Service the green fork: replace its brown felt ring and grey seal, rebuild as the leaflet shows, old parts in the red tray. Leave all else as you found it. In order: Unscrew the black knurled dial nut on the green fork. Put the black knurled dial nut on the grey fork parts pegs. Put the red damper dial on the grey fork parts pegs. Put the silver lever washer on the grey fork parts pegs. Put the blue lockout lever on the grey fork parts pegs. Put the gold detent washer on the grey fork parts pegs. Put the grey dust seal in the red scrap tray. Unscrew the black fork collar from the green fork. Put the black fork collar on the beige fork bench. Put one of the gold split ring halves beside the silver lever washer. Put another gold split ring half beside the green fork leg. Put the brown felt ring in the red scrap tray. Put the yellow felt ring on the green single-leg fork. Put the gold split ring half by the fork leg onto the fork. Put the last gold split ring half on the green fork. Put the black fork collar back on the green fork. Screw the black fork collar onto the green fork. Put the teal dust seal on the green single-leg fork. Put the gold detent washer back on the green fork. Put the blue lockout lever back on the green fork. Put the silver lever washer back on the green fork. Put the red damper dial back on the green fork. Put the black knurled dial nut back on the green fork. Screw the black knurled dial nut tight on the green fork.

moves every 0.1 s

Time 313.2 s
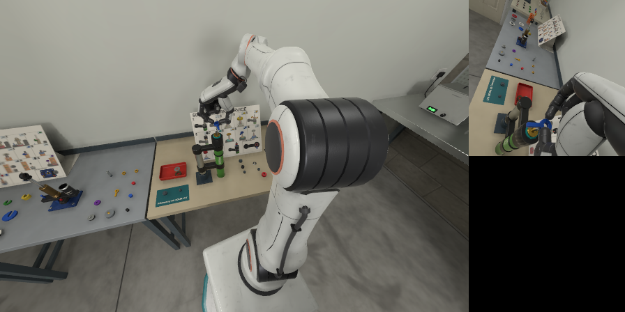C548 R479602392502600499402502520007t524546655i525585656m509563589r486561580l469559572e522533288 E477548

R498513500
hold
hold
hold
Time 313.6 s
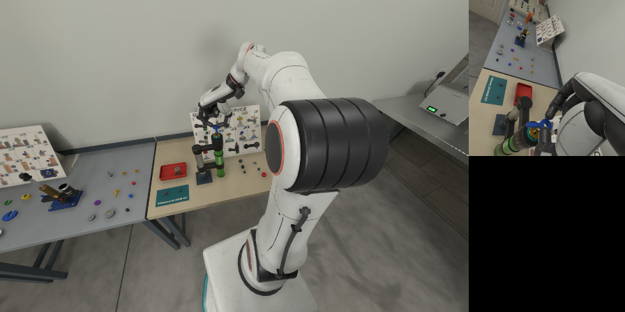C548 R478605392500600499402500521007t524546655i525585656m509563589r486561580l469559572e522533288 E477548

hold
hold
R501500500
hold
R501500500
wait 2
R501501499
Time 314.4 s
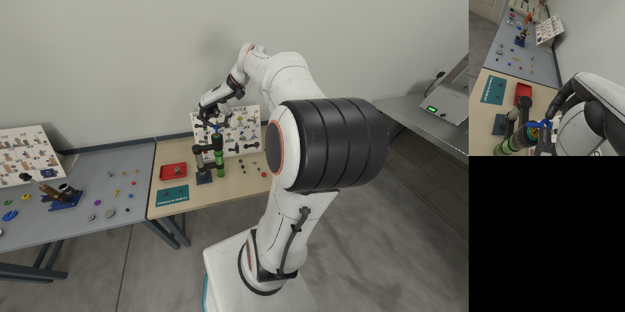C548 R479605392500600500402500521007t524546655i525585656m509563589r486561580l469559572e522533288 E477548

R501503499500501500500
R500505499
R500506499
R501506499
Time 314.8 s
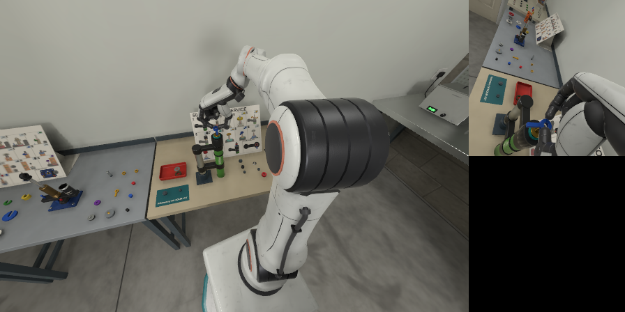C548 R479608392500600500402500522007t524546655i525585656m509563589r486561580l469559572e522533288 E477548

R501504499
R500503499
R500502499
R501501500
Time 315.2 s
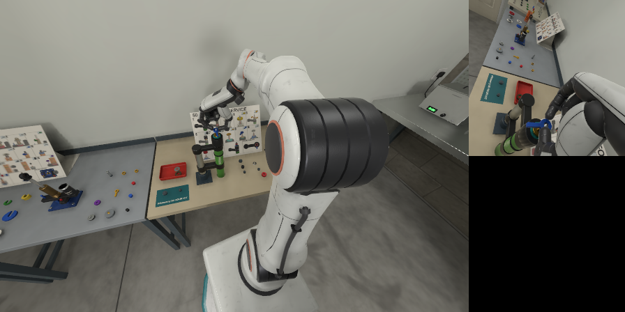C548 R479609392500600500402500522007t524546655i525585656m509563589r486561580l469559572e522533288 E477548

R501501500
R500502499
R500502499
hold
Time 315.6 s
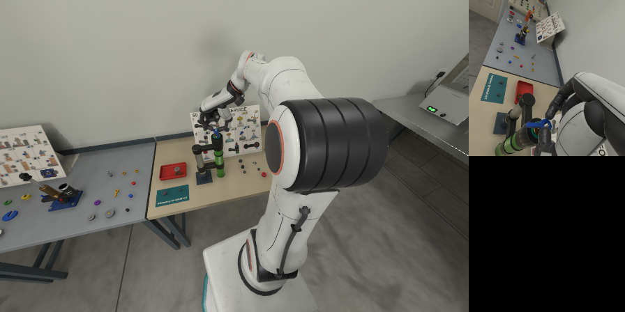C548 R479610392500600500402500522007t524546655i525585656m509563589r486561580l469559572e522533288 E477548

hold
R501501499
R501503499
R501504500t502507496i501495498m500501500r500501499l500501500
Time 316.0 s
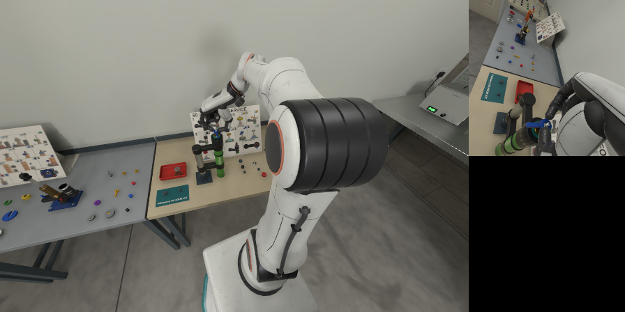C548 R479611392500600500402500522007t524546655i525585656m509563589r486561580l469559572e522533288 E477548

R500504500
R500504499
R500503499
R500503499
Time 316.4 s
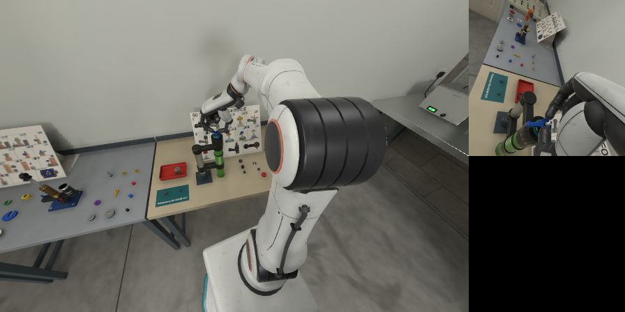C548 R479613392500600500402500522008t525546654i525585657m509564589r486561579l468560572e522533289 E477548

R500504499
R500504499
R500503499
R500502499
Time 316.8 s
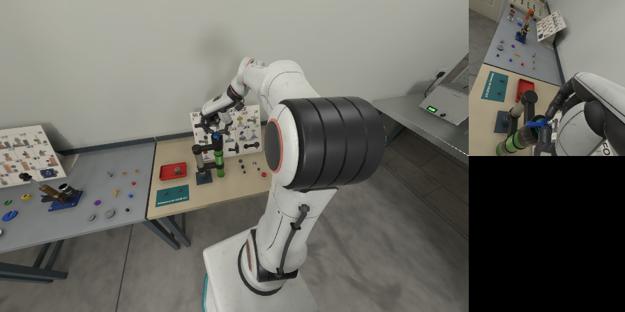C548 R479615392500600500402500522008t525546654i525585657m509564589r486561579l468560572e522533289 E477548

R500501499
hold
hold
hold
Rt501505499i501497499
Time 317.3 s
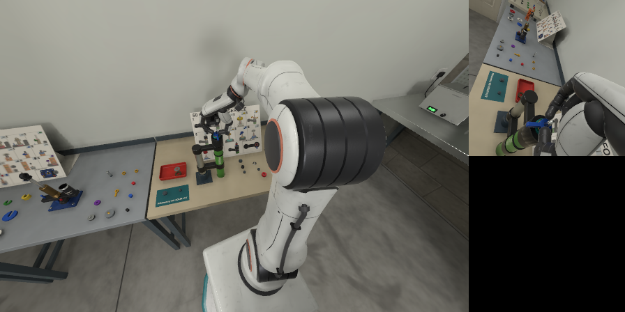C548 R479615392500600500402500522008t525546654i525585656m509564589r486561579l468560572e522533289 E477548

Rt500501500i500499500
Rt500499500i500501500
Rt500498500i499502500
Rt500497500i499503500
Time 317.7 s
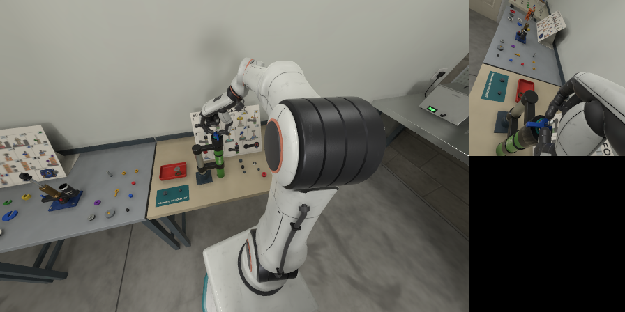C548 R479615392500600500402500522009t524545654i525586656m509564589r486561579l468560572e522533289 E477548

Rt500496500i499505500m500499502r500499502l500499502
Rt500498500m500499508r500500505l500500504
Rm500497510r500499506l501498505
Rm500499510r500495506l502497508
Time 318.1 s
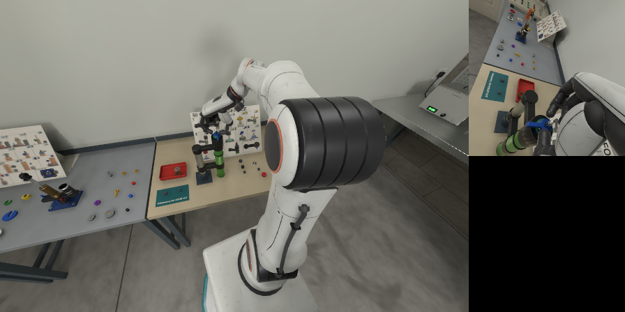C548 R479615392500600500402500522014t524542654i524591656m509562597r486560584l468559576e522533289 E477548

Rm500500507r500496506
R501497499m500500503r500499507l500500502
R501492499m500500503l500500502
R501485500r500500503
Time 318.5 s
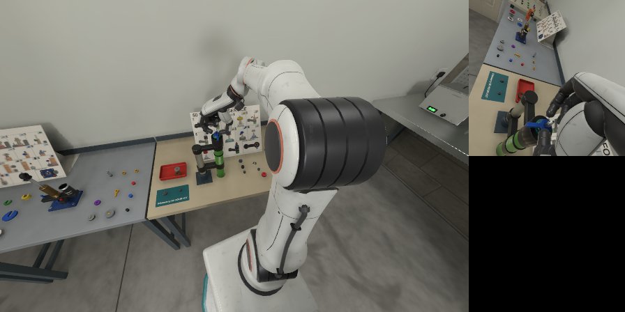C548 R479614392500600500402500522013t524542654i524591657m509561604r486557593l469557582e522533288 E477548

R501474500r500500501
R503467500l501499501
R510470503500499500500l501499501
R519480507
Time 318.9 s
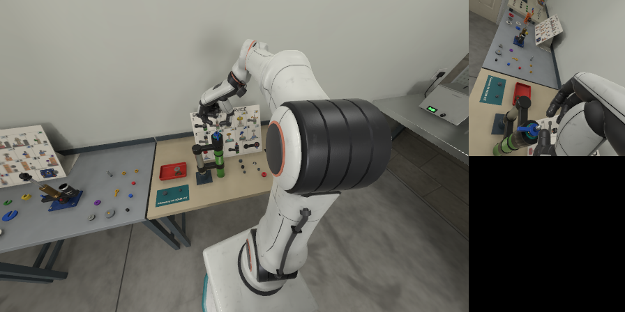C548 R481602393500600500402500521014t524542654i524591657m509561605r486557594l470555584e523533288 E477548

R528496511500498500500
R534512513500497499500
R534529513499497499500
R529539511499497500500
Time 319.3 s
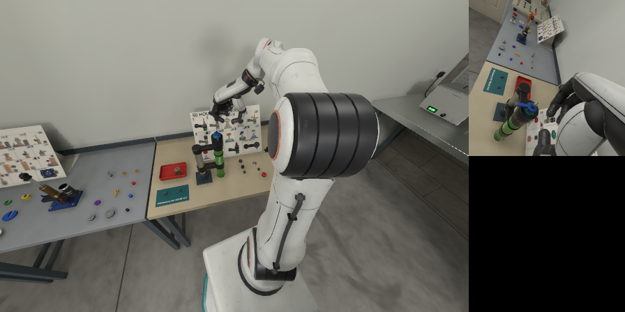C548 R494606398500600500402500517014t524542654i524591657m509561605r486557594l470555584e524534294 E477548

R526544510500497500500
R523544509500497499500
R522546508500496499500
R522546508500496499500
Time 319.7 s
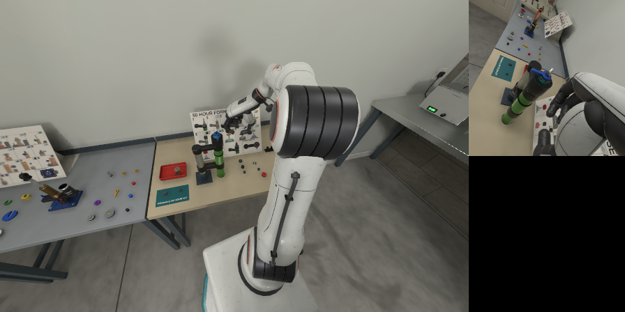C548 R504626402499600499401499512014t524542654i524591657m509561605r486557594l470555584e526536304 E477548

R522545508501496499500
R522545507501496499500
R522545507501496500500
R522544508500496500500
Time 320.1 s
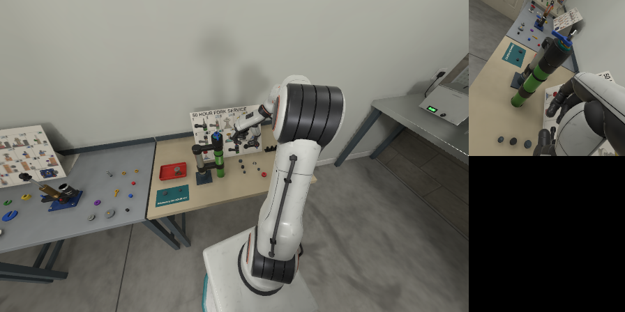C548 R513646406499600500400499506014t524542654i524591657m509561605r486557594l470555584e530541316 E477548

R523545508500496499500
R522545508501497499500
R521544508501497500500
R521545507501497499500
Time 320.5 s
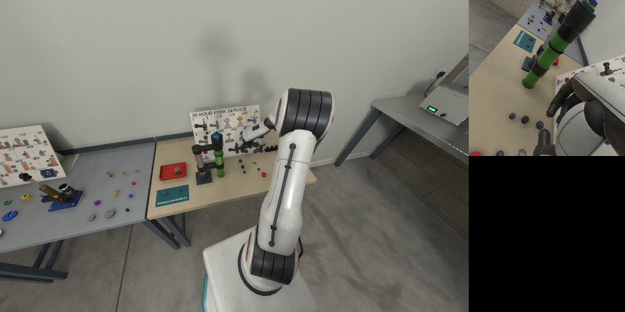C548 R523666410499600499400499500014t524542654i524591657m509561605r486557594l470555584e536549329 E477548

R519546506501497499500
R516543505
R509534503501499500500
R503521501
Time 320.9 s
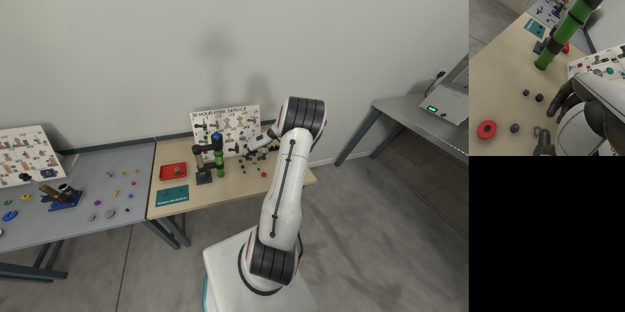C548 R530685412499600499400499497014t524542654i524591657m509561605r486557594l470555584e541559339 E477548

R501509499
R500501499501500499500
hold
hold
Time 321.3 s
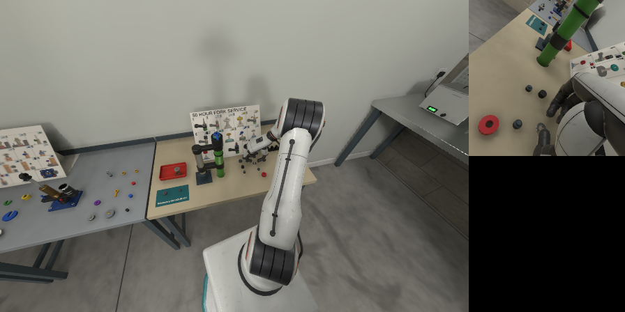C548 R530687412500600500400500497014t524542654i524591657m509561605r486557594l470555584e541560340 E477548

hold
hold
R499498499
R499498498
hold
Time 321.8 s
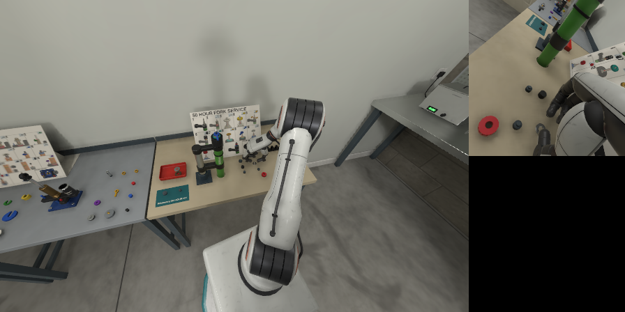C548 R530687412500600500400500497014t524542654i524591657m509561605r486557594l470555584e541560340 E477548

R500499499
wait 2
R500503499
R500509499
R500512499
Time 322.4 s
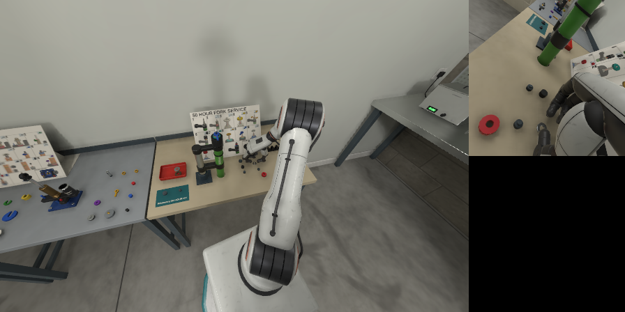C548 R530689412500600500400500497014t524542654i524591657m509561605r486557594l470555584e541561341 E477548

R500510499501500500500
R500505499
R500501499
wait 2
Rt500504500i500496500
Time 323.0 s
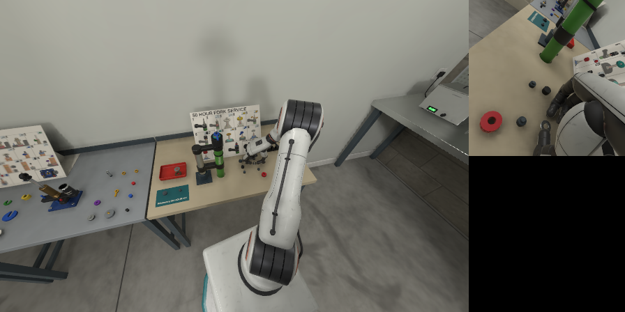C548 R530692412500600500400500497013t524542654i524591656m509561605r486557594l470555584e541562341 E477548

Rt500505500i501495500
hold
Rt500502500i501495500
Rt500502500i500495500
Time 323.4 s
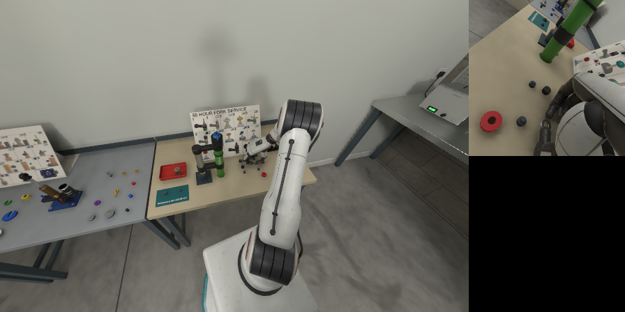C548 R530692412500600500400500497006t524547654i526586656m509561605r486557594l470555584e541562341 E477548

Ri500495500
Rt500499500i500499500
Rt501502498i501498498m500501497r500500497l500501498
Rt501504498i501497498m500499495r500500496l501501496
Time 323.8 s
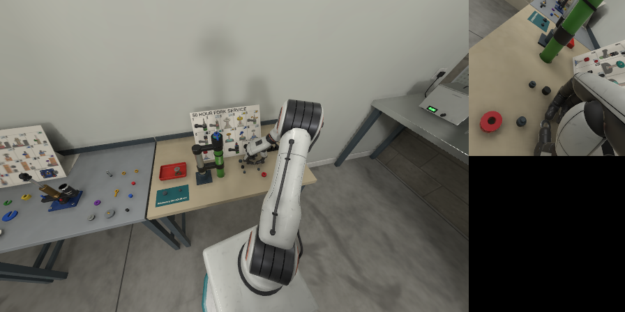C548 R530692412500600500400500497006t524546654i526584656m509562604r486557593l470556584e541562341 E477548

Rm500500495r500500496
Rt500505499i500495499m500500495r500500496l501501496
Rm500500495r500500496l501501497
Rm500500496r500501496l500501497
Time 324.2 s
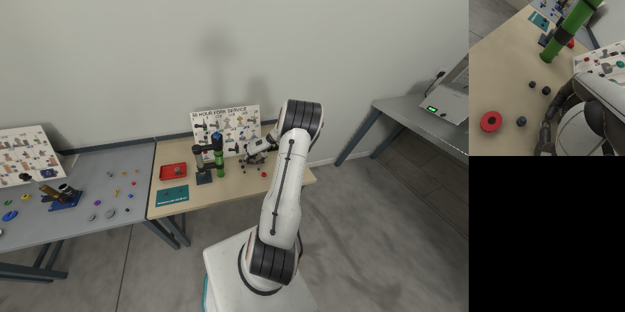C548 R530692412500600500400500497005t524546655i525584657m509561597r486557587l470557578e541562341 E477548

Rt501505498i501496498m500500496r500501496l500501497
R500499499m500500496r500501496l500501497
R500498499m500501496r500501496l500501497
R500496499
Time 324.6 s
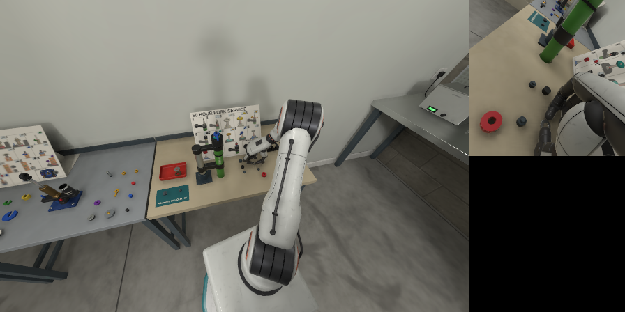C548 R530692412500600500400500497005t524546655i526584657m509562592r486558582l470558574e541562341 E477548

R500495499m500502498r499502498l500501498
hold
hold
R499488499m500500499r500502498
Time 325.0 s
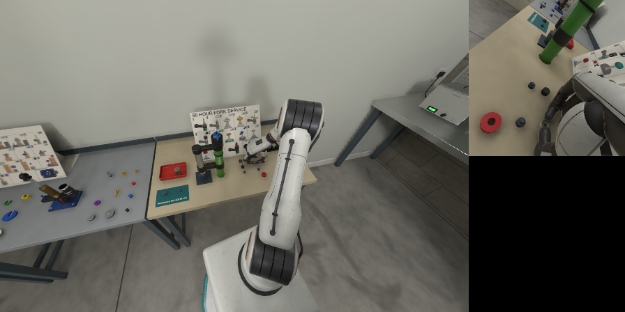C548 R530691412500600500400500497006t524546655i526584657m509564590r486560580l469559573e541561341 E477548

R498475499
R495461497
R491452495
R488447495
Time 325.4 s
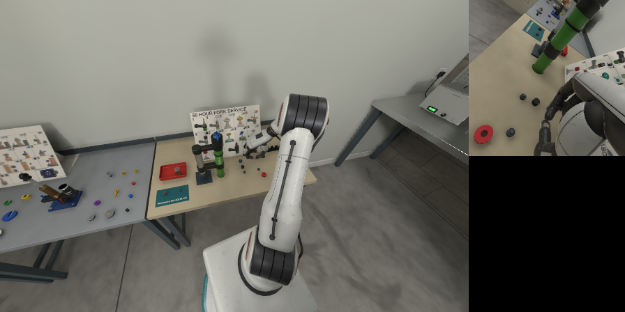C548 R528675411500600501400500497006t524546655i526584657m509564589r486561579l469559572e538554334 E477548

R487447495
R487447494
R487446494
R486446494
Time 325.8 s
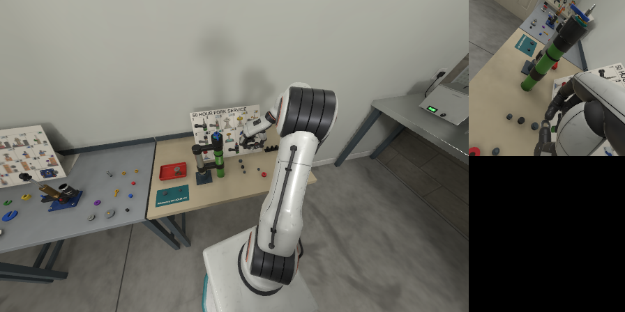C548 R522652409500600501400500497006t524546655i526584657m509564589r486561579l469559572e534545323 E477548

R486446494
R487447494
R487446494
R487447493
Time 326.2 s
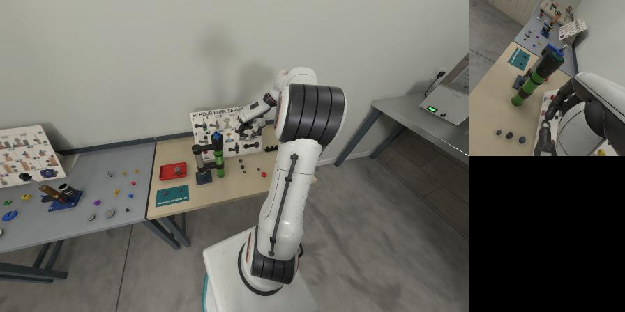C548 R517629407500600501400500497006t524546655i526584657m509564589r486561579l469559572e530540314 E477548

R486448494
R483450493
R478453491
R470463487
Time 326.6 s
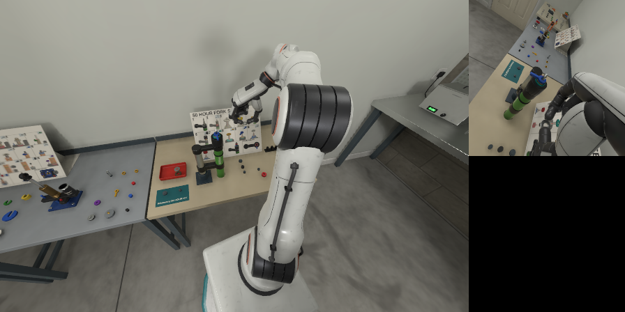C548 R509607404500600501400500497006t524546655i526584657m509564589r486561579l469559572e527537307 E477548

R463473485
R456483482
R453493481
R454502481
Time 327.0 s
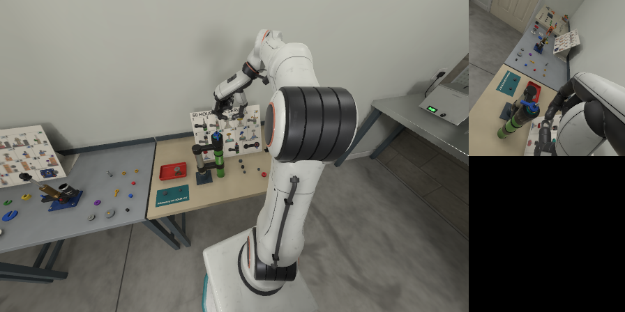C548 R491600397501600500400501497006t524546655i526584657m509564589r486561579l469559572e523535300 E477548

R458508482
R473514489
R488517495
R498512498
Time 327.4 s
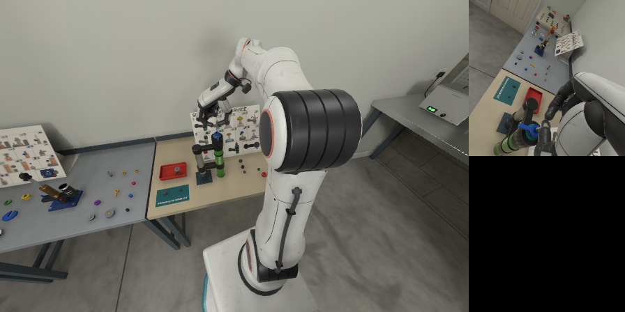C548 R478605392501600500400501497006t524546655i526584657m509564589r486561579l469559572e522534296 E477548

hold
hold
hold
hold
hold
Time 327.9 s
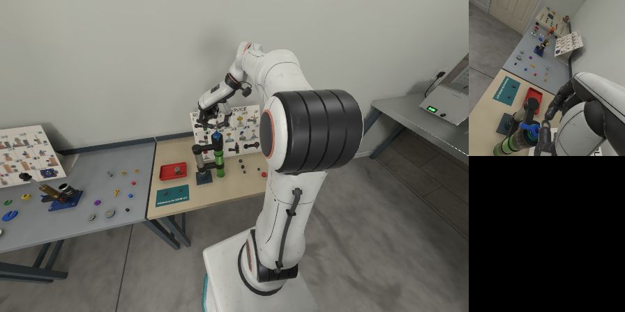C548 R478606392500600500400500497006t524546655i526584657m509564589r486561579l469559572e522534295 E477548

hold
R501500500
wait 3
R501500499
R501502499
